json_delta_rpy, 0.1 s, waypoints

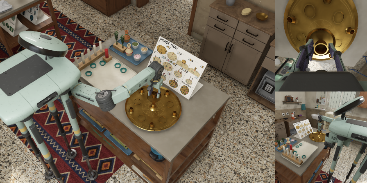R 590 -395 960, 0 0 -100, 20 -98 0, 46. Base. Camera -315 -1086 2377, 46 43 -78, 69 -73 1

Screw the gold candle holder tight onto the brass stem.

{"arm": {"position": {"x": -0.4, "y": -0.3, "z": 0.4}, "rotation": {"roll": -0.1, "pitch": 0.1, "yaw": 0.9}}, "base": {"forward": 0.0, "left": 0.2, "turn_left": 0.0}}
